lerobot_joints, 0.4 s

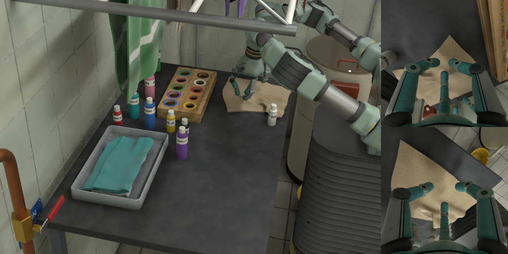R joints 107 38 -86 97 -121 127 15, 493 -195 53, 0 0 -100, -100 -1 0, 50, tips 0 -33 146, 28 16 147, -28 16 147. L joints 119 4 -105 78 -97 99 42, 528 -33 64, 14 1 -99, 99 5 14, 22, tips 0 18 147, 17 -10 147, -18 -10 147. Torso joints 54. Base. Camera 341 1556 1027, 19 -80 -57, -97 -25 3
{"right_j1.pos": 106.7, "right_j2.pos": 38.0, "right_j3.pos": -86.3, "right_j4.pos": 97.4, "right_j5.pos": -120.6, "right_j6.pos": 127.4, "right_j7.pos": 15.5, "right_grip.pos": 35, "right_thumb_x.pos": 0.0, "right_thumb_y.pos": -33.2, "right_thumb_z.pos": 146.2, "right_index_x.pos": 28.3, "right_index_y.pos": 16.3, "right_index_z.pos": 146.5, "right_middle_x.pos": -28.5, "right_middle_y.pos": 16.3, "right_middle_z.pos": 146.5, "left_j1.pos": 119.1, "left_j2.pos": 4.4, "left_j3.pos": -105.1, "left_j4.pos": 78.1, "left_j5.pos": -97.1, "left_j6.pos": 99.0, "left_j7.pos": 41.6, "left_grip.pos": 16, "left_thumb_x.pos": 0.0, "left_thumb_y.pos": 18.1, "left_thumb_z.pos": 147.0, "left_index_x.pos": 16.6, "left_index_y.pos": -9.5, "left_index_z.pos": 146.8, "left_middle_x.pos": -17.7, "left_middle_y.pos": -10.3, "left_middle_z.pos": 146.7, "t1.pos": 53.9, "forward.pos": 0.0, "left.pos": 0.0, "turn_left.pos": 0.0}

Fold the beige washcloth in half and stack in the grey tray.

{"right_j1.pos": 106.7, "right_j2.pos": 38.0, "right_j3.pos": -86.3, "right_j4.pos": 97.4, "right_j5.pos": -120.6, "right_j6.pos": 127.4, "right_j7.pos": 15.5, "right_grip.pos": 35, "right_thumb_x.pos": 0.0, "right_thumb_y.pos": -33.3, "right_thumb_z.pos": 146.2, "right_index_x.pos": 28.1, "right_index_y.pos": 16.9, "right_index_z.pos": 146.4, "right_middle_x.pos": -29.1, "right_middle_y.pos": 17.0, "right_middle_z.pos": 146.5, "left_j1.pos": 118.7, "left_j2.pos": 5.0, "left_j3.pos": -105.1, "left_j4.pos": 79.5, "left_j5.pos": -98.4, "left_j6.pos": 96.9, "left_j7.pos": 41.5, "left_grip.pos": 10, "left_thumb_x.pos": 0.0, "left_thumb_y.pos": 14.5, "left_thumb_z.pos": 146.0, "left_index_x.pos": 12.9, "left_index_y.pos": -7.2, "left_index_z.pos": 145.7, "left_middle_x.pos": -13.7, "left_middle_y.pos": -7.8, "left_middle_z.pos": 145.7, "t1.pos": 53.9, "forward.pos": -0.1, "left.pos": 0.0, "turn_left.pos": 0.0}
